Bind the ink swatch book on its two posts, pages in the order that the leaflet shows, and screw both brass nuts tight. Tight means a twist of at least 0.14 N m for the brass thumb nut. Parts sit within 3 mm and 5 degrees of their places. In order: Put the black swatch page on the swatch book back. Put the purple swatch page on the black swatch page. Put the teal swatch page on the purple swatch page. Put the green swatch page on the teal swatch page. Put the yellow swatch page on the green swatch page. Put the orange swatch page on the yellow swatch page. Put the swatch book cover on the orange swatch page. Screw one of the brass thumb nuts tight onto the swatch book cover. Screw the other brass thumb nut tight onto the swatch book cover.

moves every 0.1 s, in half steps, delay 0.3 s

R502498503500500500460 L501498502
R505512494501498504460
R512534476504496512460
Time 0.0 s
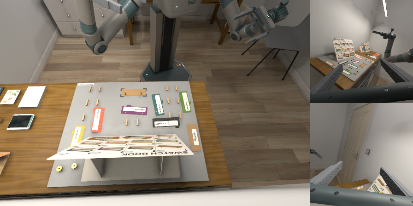C558 R485566389583507444445486417128e418644439 L611609425413507452453461579128e665669513

R521564455508494521468
R531592438511492529500
R536610427512490533500
R536618421513488535500 L501498504
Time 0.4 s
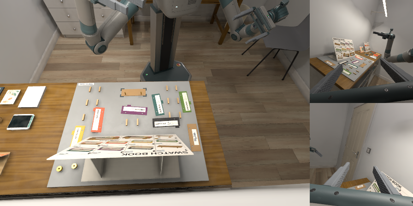C558 R486569387583511445447485417065e418644439 L611609425413507452453461579128e665669513

R536622421514486537500
R535624422514484537500
R533626424514484537500
R533624424513484535500e502466466
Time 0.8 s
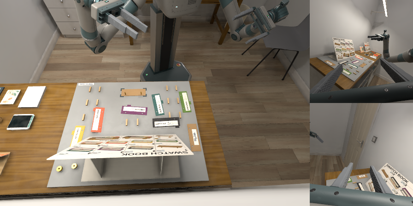C558 R492586375583529452456482412058e417643439 L611609425413507452453461579128e665668513

R533624424513482535500e512466456
R534622425515482534500e526470444
R536622427514482532500
R536622427515480531500
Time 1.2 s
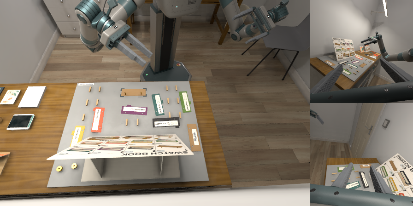C558 R498607362579549463468482407058e416638436 L610609425413507452453461579128e665669513

R536622427515480531500
R535620430514480529500
R536618431516480528500
R539618432515478527500e606498422
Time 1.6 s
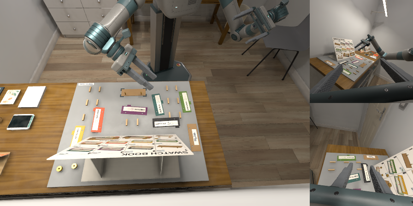C558 R503628349573565478482486403058e421634427 L610609425413507452453461579128e665669513

R542618432516478525500
R545616437515478524500
R541606448513482521500
R536590461509488516500
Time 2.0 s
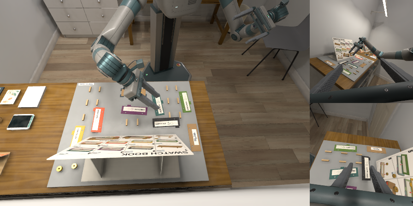C558 R509648337564577493496494400058e434633415 L610609425413507452453461579128e665669513

R527562475505494511500
R516534488
hold
R501502502498500501500
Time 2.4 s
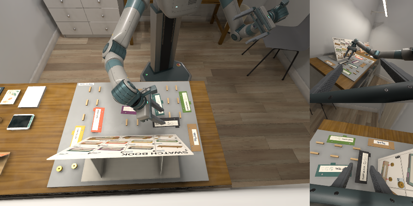C558 R516665329556583506507502400058e452631404 L611609425413507452453461579128e665668513

hold
hold
R514516502
R527534503
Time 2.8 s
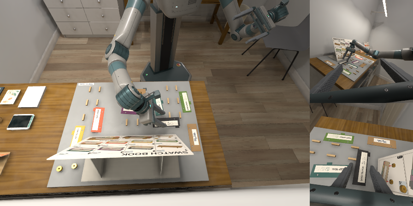C558 R517668328554584506508503400058e455631403 L611609425413507452453461579128e665668513

R534546502
R530542503
R521526505
R510512503
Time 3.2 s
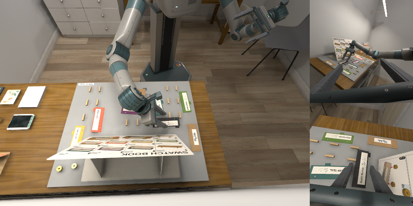C558 R519672328554584506508503400058e456632403 L611609425413507452453461579128e665668513

hold
hold
hold
R502504503500500500486
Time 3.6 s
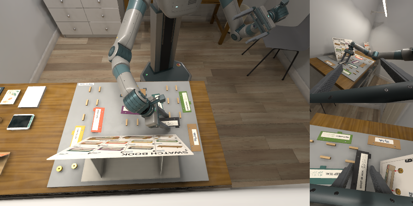C558 R522676328554584506507502400057e458634403 L611609425413507452453461579128e665668513

hold
hold
R502502506503498500494
R502496506
R504486505
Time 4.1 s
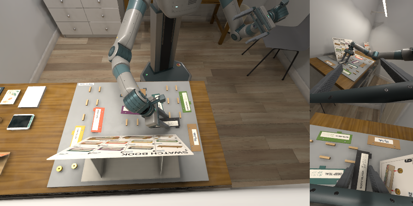C558 R522676328554584505507501400047e458634403 L611609425413507452453461579128e665668513

R504474505
R501462502
R500464503e506494495
Re508498497
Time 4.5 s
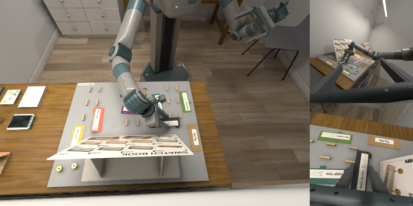C558 R523676328554584507508503400047e459634403 L611609425413507452453461579128e665668513

hold
hold
hold
hold
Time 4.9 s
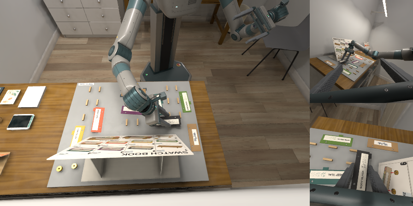C558 R523671328554584506508503400047e459633402 L611609425413507452453461579128e665669513

hold
hold
R501494504
hold
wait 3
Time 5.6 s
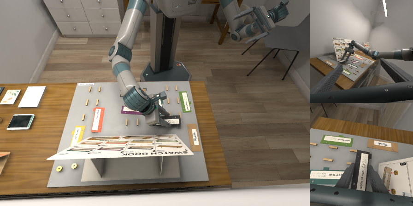C558 R523671328554584507508503400047e459633402 L611609425413507452453461579128e665669513

R493482508498516501500
R485468513498534501500
R471460524498562501500
R459462532499582498500
R451470538499596498500e405544577
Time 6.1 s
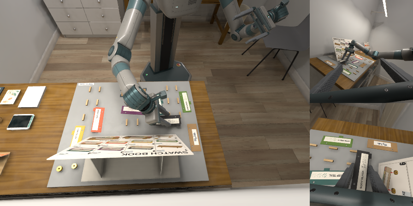C558 R522669328554584504504502400047e458633403 L611609425413507452453461579128e665669513

R448474543499604498500e418540575
R446478545500606500500e439534565
R444480546500608500500e459528552
R441484548500608500500e478528538
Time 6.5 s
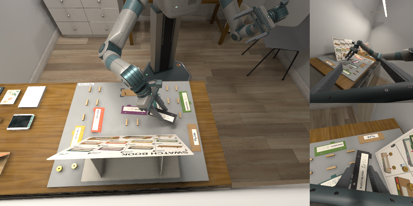C558 R515664333549585479459501409047e443638413 L610609425413507452453461579128e665669513

R438488551501608502500e493524525
R435490553501608502500e491496504
R436492555501610502500e484464485
R433494557502610503500e482438469
